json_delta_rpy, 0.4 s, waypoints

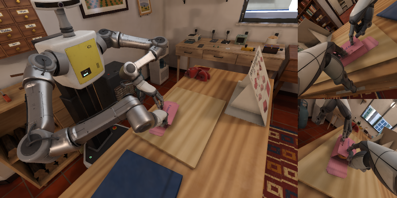R 636 -140 49, 3 15 -99, 17 97 16, 0, tips 27 85 102, 31 119 131, 5 44 70, -11 41 63. L 535 -20 67, 4 0 -100, -100 -2 -4, 104, tips 9 10 133, 25 -113 135, 6 -113 135, -11 -114 131. Base. Camera 824 -561 581, -38 70 -61, 90 42 -8

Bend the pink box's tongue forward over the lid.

{"right": {"position": {"x": 0.0, "y": -1.3, "z": -3.0}, "rotation": {"roll": -0.9, "pitch": 0.1, "yaw": 0.3}, "thumb": {"thumb_x": 0.4, "thumb_y": 0.1, "thumb_z": 0.0}, "index": {"index_x": 0.2, "index_y": -7.1, "index_z": 2.3}, "middle": {"middle_x": 0.1, "middle_y": -0.2, "middle_z": -0.8}, "ring": {"ring_x": 0.1, "ring_y": 0.0, "ring_z": 0.2}}, "left": {"position": {"x": -2.0, "y": -0.6, "z": -0.6}, "rotation": {"roll": -0.2, "pitch": 2.1, "yaw": -0.4}, "grip": 0.97, "thumb": {"thumb_x": -0.3, "thumb_y": -0.1, "thumb_z": 0.0}, "index": {"index_x": 0.0, "index_y": -0.3, "index_z": -0.2}, "middle": {"middle_x": 2.1, "middle_y": 11.9, "middle_z": 2.7}, "ring": {"ring_x": 0.0, "ring_y": 0.1, "ring_z": 0.0}}, "base": {"forward": 0.1, "left": 0.0, "turn_left": 0.0}}
